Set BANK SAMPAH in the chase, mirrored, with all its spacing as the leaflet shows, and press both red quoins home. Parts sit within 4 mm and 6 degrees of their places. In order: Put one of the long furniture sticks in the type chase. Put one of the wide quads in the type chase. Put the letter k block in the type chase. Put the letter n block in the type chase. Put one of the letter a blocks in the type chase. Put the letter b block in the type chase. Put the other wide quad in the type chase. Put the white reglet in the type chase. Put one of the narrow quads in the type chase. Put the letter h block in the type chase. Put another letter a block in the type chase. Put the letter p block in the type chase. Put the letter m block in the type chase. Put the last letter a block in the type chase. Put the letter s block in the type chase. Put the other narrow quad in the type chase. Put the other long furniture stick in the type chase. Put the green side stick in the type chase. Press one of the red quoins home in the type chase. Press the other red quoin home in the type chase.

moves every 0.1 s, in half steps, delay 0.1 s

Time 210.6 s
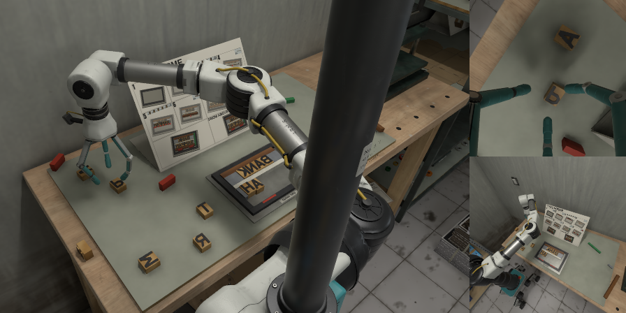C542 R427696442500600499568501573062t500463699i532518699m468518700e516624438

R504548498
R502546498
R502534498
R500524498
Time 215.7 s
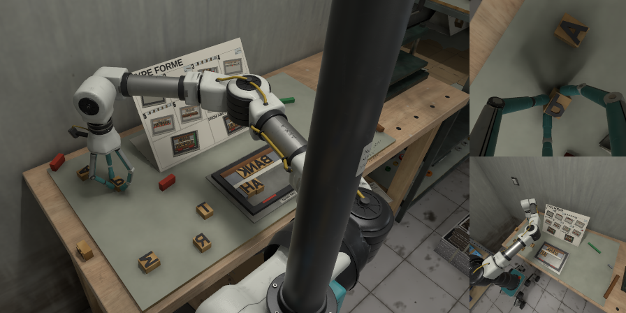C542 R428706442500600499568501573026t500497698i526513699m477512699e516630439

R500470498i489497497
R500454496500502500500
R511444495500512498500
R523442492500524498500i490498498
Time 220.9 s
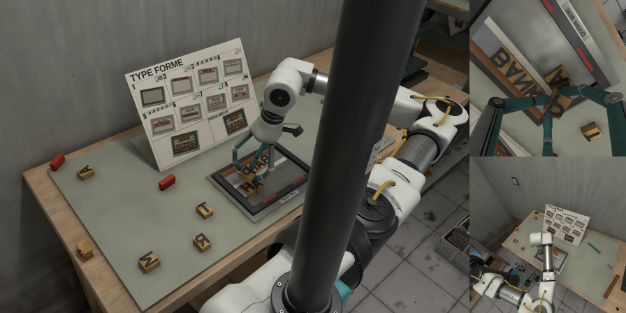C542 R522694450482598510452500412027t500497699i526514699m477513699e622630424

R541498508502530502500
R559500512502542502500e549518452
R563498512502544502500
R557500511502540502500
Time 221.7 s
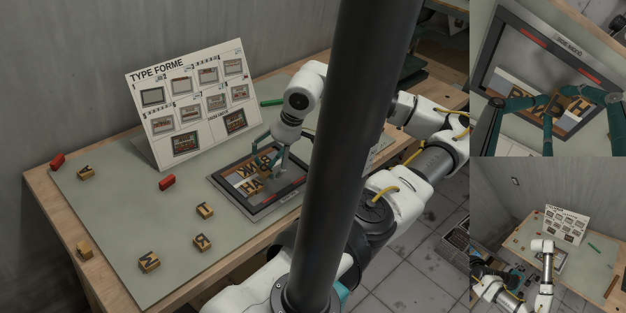C542 R536695454485597517425500433027t500497699i526514699m477513699e632633414

R504508498500504500500
hold
Rm511498497
hold
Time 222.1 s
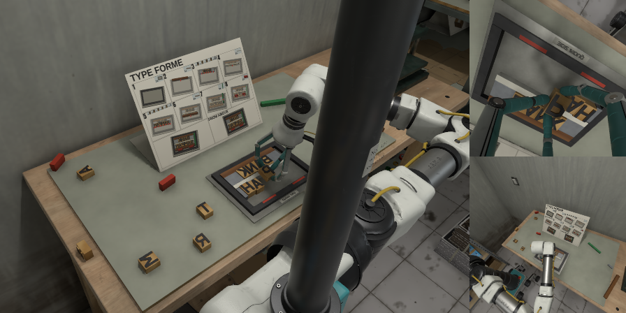C542 R538697455486597518423500436027t500497699i526514699m477513700e633633413

hold
R500500500496496502500i489498498
R500504502491492505500
R500510504487488507500
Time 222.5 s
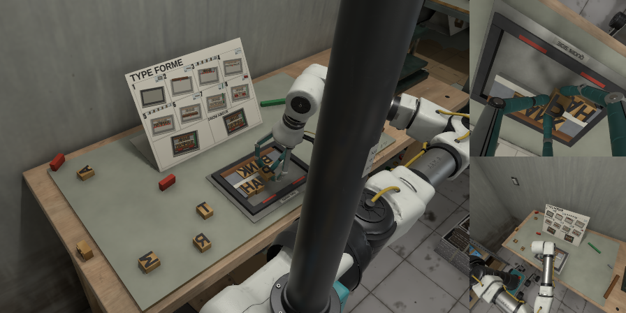C542 R538697455485597517423499436027t500497699i526514699m477513699e633633413

R500516504487486509500
R500520504489490507500
R498522502
R498520498498496502500
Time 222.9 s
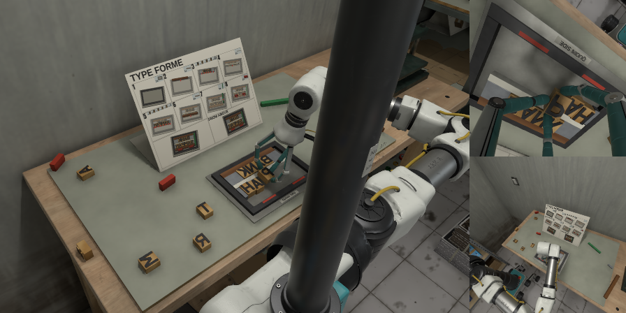C542 R537700456480598509428492431027t500497699i526514699m477513699e633633412

R498516496
R498512496
R496510496
R492506495
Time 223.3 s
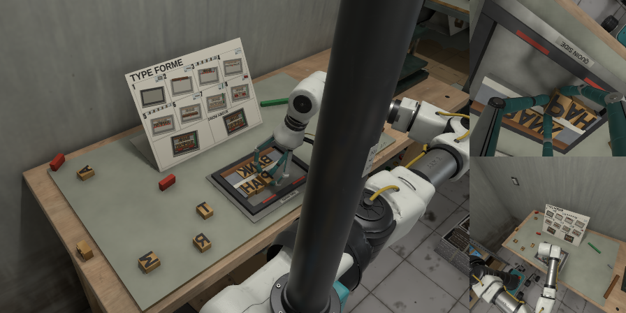C542 R537704455480598508429491430027t500497699i526514699m477513699e633633412

R490502495
R492500495
R494498495
hold
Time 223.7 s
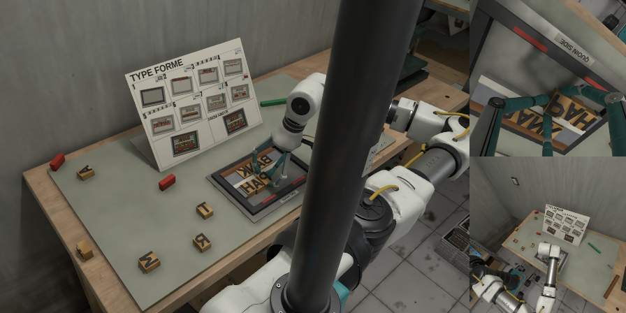C542 R536704455480598508429491430026t500497699i526514699m478512699e633633413

hold
R498498496
Ri489498498
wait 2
Rt500501500i495499499m505500499
Rt500501500i499500500m500500501
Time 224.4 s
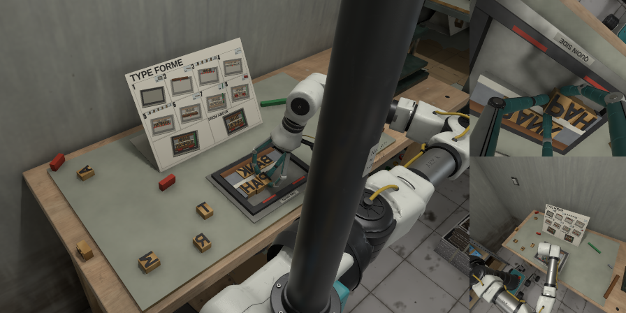C542 R536705455480598508429491430027t500496699i526514699m478512699e632633413

Rt500499500i501500500m499501500
Rt500498500i501501500m499501500
Rt500497500i502501500m499502500
Rt500497500i502502500m498502500
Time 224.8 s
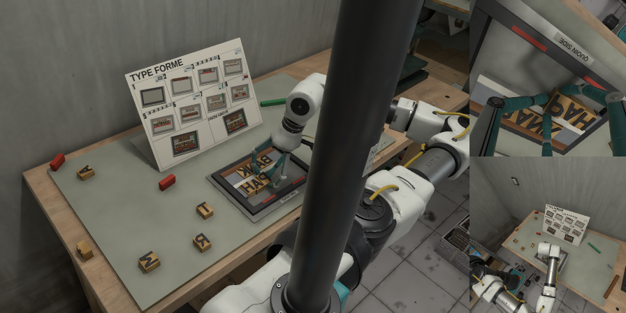C542 R536705455480598508429491430031t500494699i528515699m476513699e632633413

Rt500487500i507505500m493504500
Rt500477500i511507500m489507500
Rt500478500
Ri503502500
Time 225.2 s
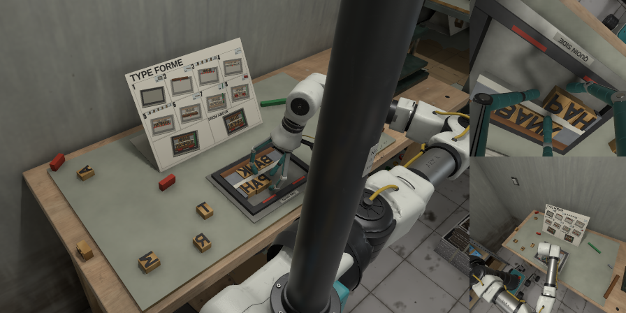C542 R536705455480598508429491430057t500474699i537521699m469518699e632633413

Ri498500500m495502500
Ri497499500m494502500
Ri496498500
Ri496497500m493502501
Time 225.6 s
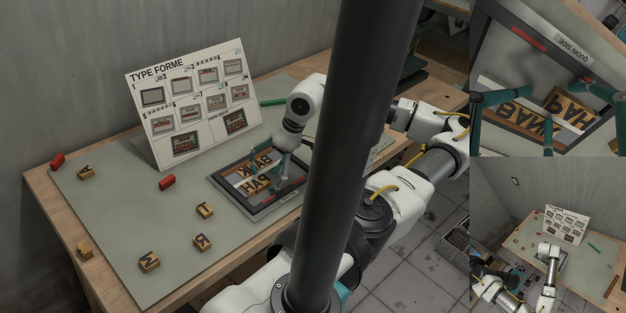C542 R536705455480598508429491430063t500467699i537521699m468520699e632633413

Ri496497500m493502501
Ri496498500m492502501
Ri496498500
Ri497498500m491502501
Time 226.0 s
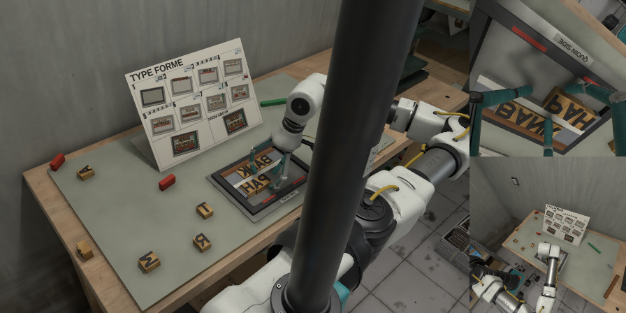C542 R536704455480598508429491430059t500467699i531518700m467520699e633633413

hold
Rm490502502
hold
hold
Rm489502501
hold
Rm489503501
Rm488503501
hold
Rm487503501
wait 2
R498480500500502498500m486503501
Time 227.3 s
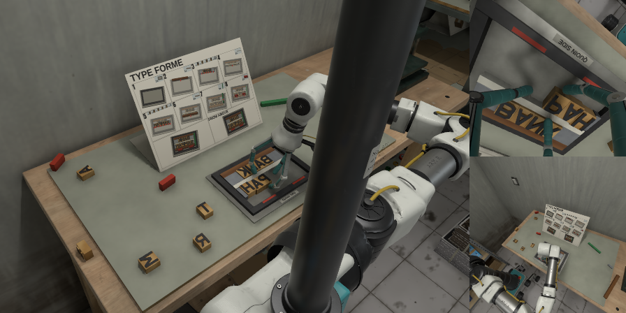C542 R536704455480598508429491430058t500467699i529517700m467520699e633633413

R494460495
R479444484498494498500
R463440464498482496500m502501499
R443456446498468496500m510498499
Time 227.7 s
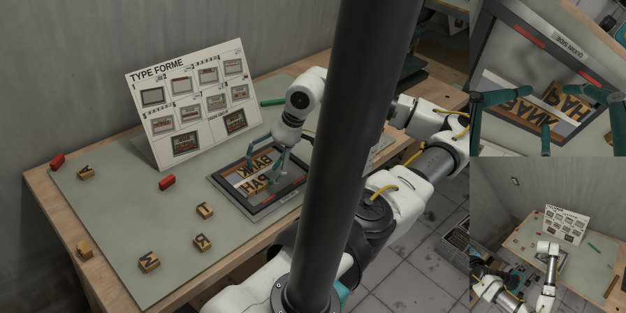C542 R534699454480598507430491429067t500467699i529517700m453523700e632633414

R428476435499460494500m511497499
R420492430499458494500m511495500
R418496430499456494500t500501500i497499499m502499500
R418496430501456494500t500506499i492496498m505497499
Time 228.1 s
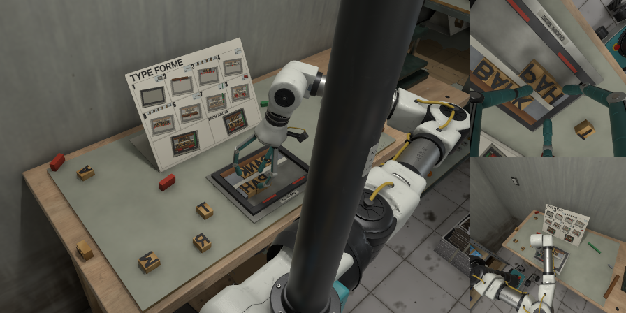C542 R523695443483598502446493416058t500467699i529517699m467519699e624632422

R418496430501454494500t500499500i501501500m503498500
R418498428501454494500
R417498426501456494500t500495501i506503501m500500501
R417498426501456494500
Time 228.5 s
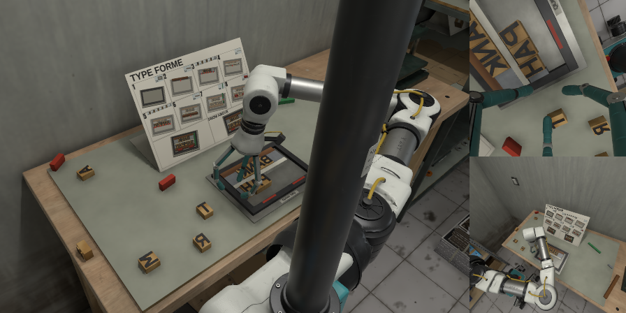C542 R510695432486599499470495405055t500466699i529517699m470517699e610631433

R417498424501456494500
R419498424503454494500
R419498426503454494500t500499500
R419498426502456496500
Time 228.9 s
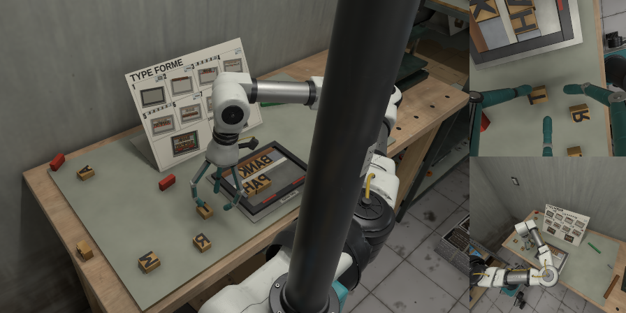C542 R496695419491600497495496400058t500465700i530517699m469518700e591631442

R419498426502456496500
R419498424504456496500
R419498424504456496500t500499500i501501500m499501500
R419500426504456496500
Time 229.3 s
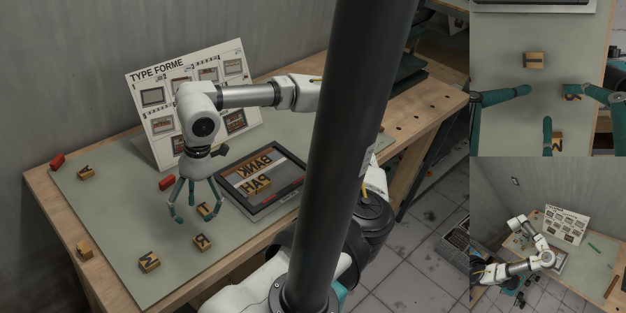C542 R483695407495600496521498402059t500464700i530518699m469518700e570630448

R418500428504456496500
R419500426504454496500
R419498426506456497500i501500500
R428496431504460498500
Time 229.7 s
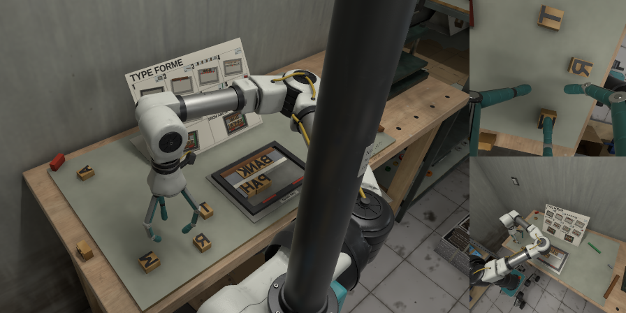C542 R470695395498600498545499411061t500463700i531518699m468518700e547630448

R439496440504466498500
R454498454504472500500
R465498465502480500500
R478498478502488500500
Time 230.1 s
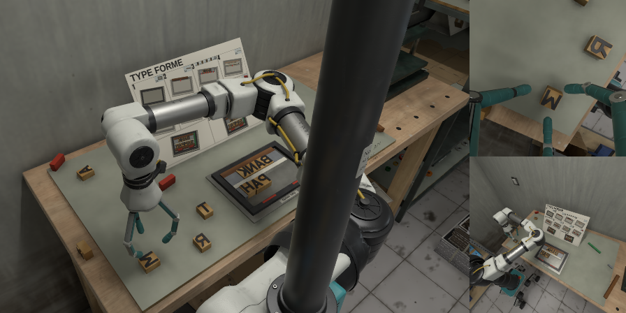C542 R460695386499600500562501421061t500463700i532518699m468518700e529629444

hold
hold
hold
R500508498500498502500
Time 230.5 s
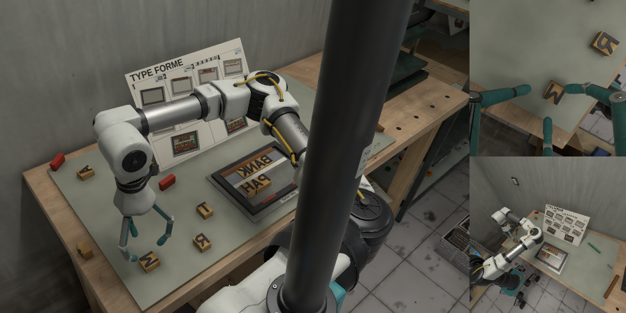C542 R458695385500600501565501424061t500463700i532518699m468518700e525629443

R498520500
R498536502498496502500
R498546502
R498548500
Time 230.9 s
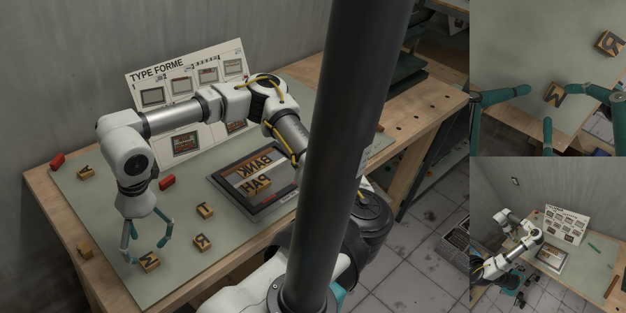C542 R458699385499600500566501425061t500463700i532518699m468518700e526631443

R498544498
R498534498
R500526498
hold
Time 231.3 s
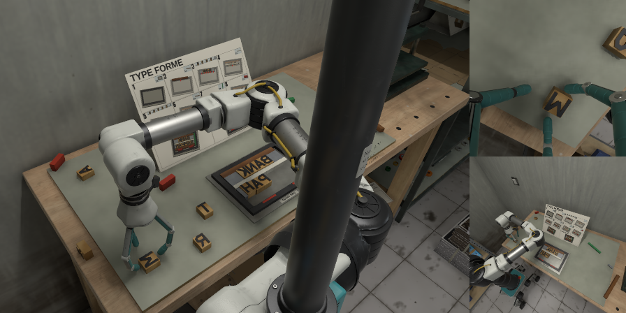C542 R457706385499600499566501425061t500463700i532518699m468518700e526635443

hold
hold
hold
Rt500505500i496498500m505497500
hold
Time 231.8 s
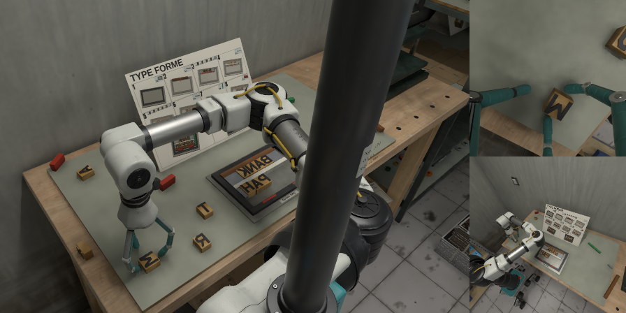C542 R457708385499600500566501425061t500463700i532518699m468518700e526636443

Rt500505500i496498500m505497500
Rt500505500i496498500m505497500
Rt500505500i496498500m505497500
Rt500505500i496498500m505497500
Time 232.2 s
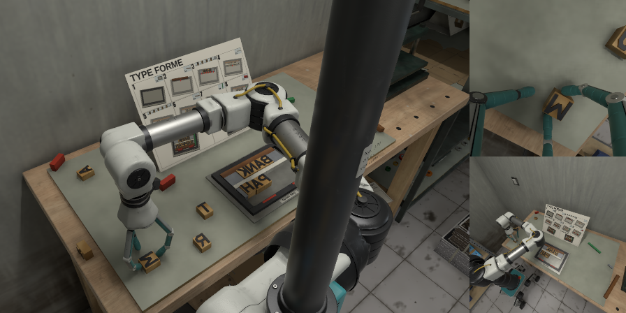C542 R457708385498600500566501425046t500471700i527515699m475514700e526636443

Rt500505500i500501500m501500500
Rt500505500i500501500
Rt500505500m500501499
Rt500505500
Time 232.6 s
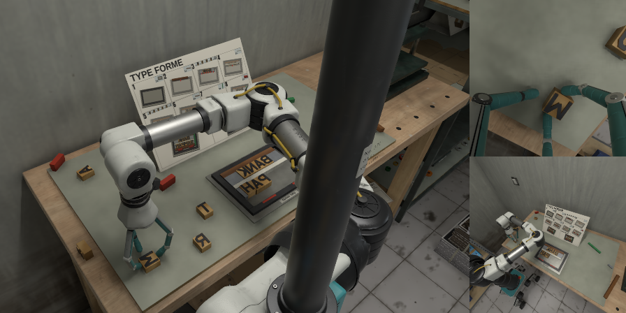C542 R457708385498600500566501425041t500478700i527516700m475513700e526636443

Rt500505500
Rt500505500
Rt500505500
Rt500505500
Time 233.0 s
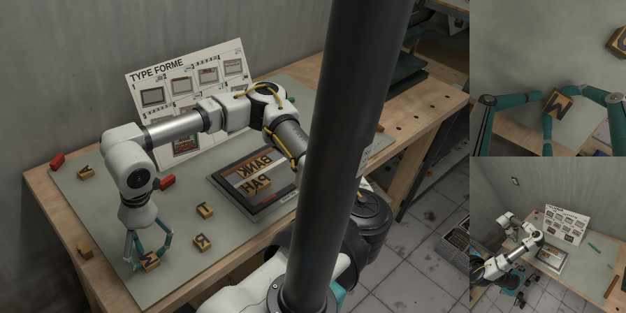C542 R457708385499600500566501425037t500485700i527516700m475514699e526636443

Rt500505500
Rt500505500
Rt500505500
Rt500505500
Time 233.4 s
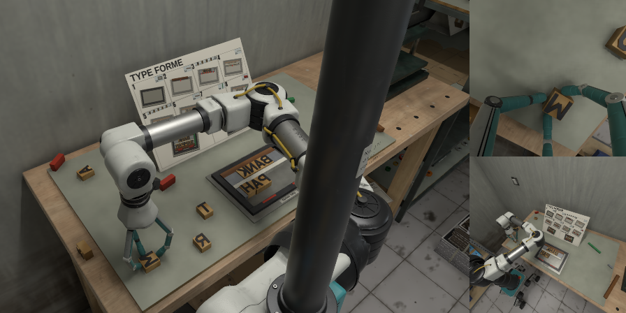C542 R457708385499600500566501425033t500492700i527516700m475514699e526636443

Rt500502500i499499500
Rt500503498i494496498m506497498
Rt500505497i490494497m510495497
Ri491495498m509495498
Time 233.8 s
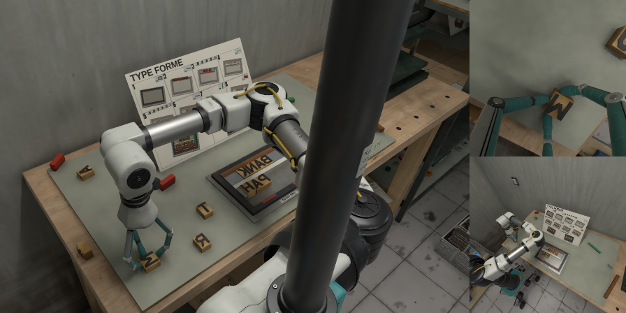C542 R457708385499600500566501425028t500496699i526514699m476513699e526636443

hold
Ri491497498
Rm509497498
hold
Rt500503499m509498498
hold
hold
hold
Ri490497498
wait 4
Ri490498498m510498498
Rt500502500
hold
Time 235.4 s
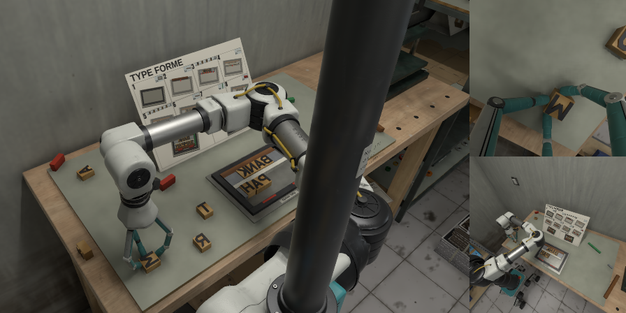C542 R457708385499600500566501425026t500497698i525514699m477512699e526636443

hold
Ri490497498
hold
R500494496502500498500
R500490496502502498500
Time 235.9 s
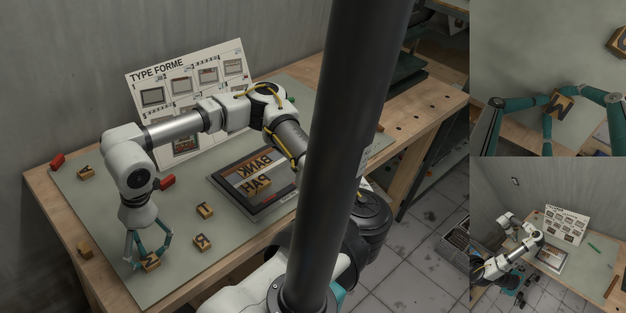C542 R457708385499600500566501425026t500497698i525514699m477512699e526636443

R498488496
R498486498
R500486498
R500482498
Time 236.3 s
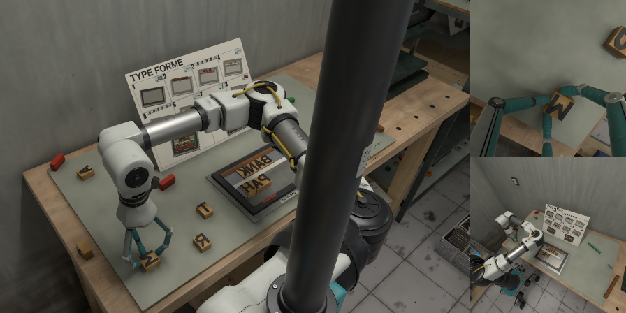C542 R457706385499600500565501424026t500497698i525514699m477512699e526635443

R500472498
R504458500
R519446514500510500500
R537442530500520502500
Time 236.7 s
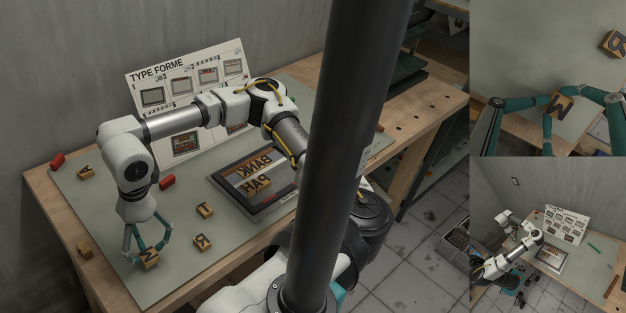C542 R458701386499600500565501424026t500497698i525514699m477512699e526633443

R560456548498532504500
R575476561498538504500m511498498
R582492568498542504500
R584498570498544504500
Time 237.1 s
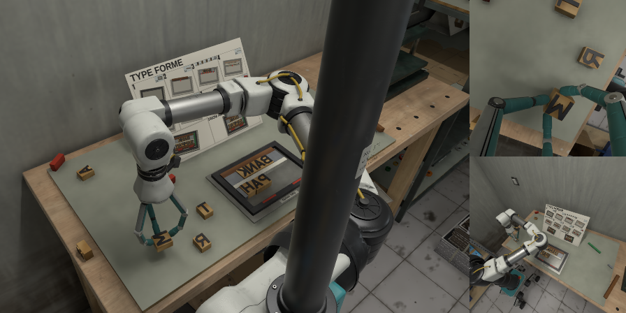C542 R467695394497600500551501414026t500497698i525514699m477513699e538630446

R584498568498544504500i490498498e644502509
R586498568497544506500
R586496566499544506500t500501500
R584498566500544504500
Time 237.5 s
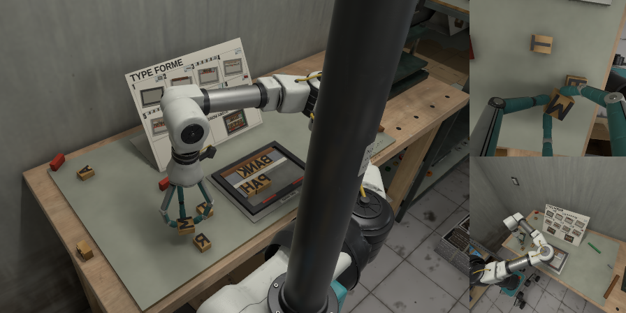C542 R481695406493600499527501404026t500497698i525514699m477513699e561631448

R582496566500544504500
R582496566500544504500
R582498566499544506500
R584498566501544506500
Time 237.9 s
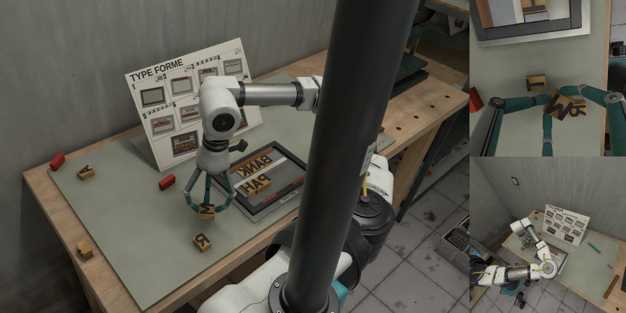C542 R494695418490600501502501400026t500497699i525514699m477513699e583632445

R582498566502544504500
R584498566502544504500
R584498566502544504500
R584498566503544506500
